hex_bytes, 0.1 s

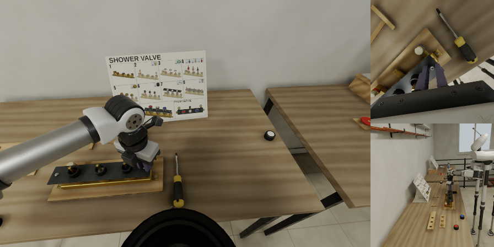R -129 458 247, -1 100 0, 92 1 -40, 17. Base. Head -6 47. Camera 557, 0 73 68, 100 0 0

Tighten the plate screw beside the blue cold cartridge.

803805800800800800D82800800800800800
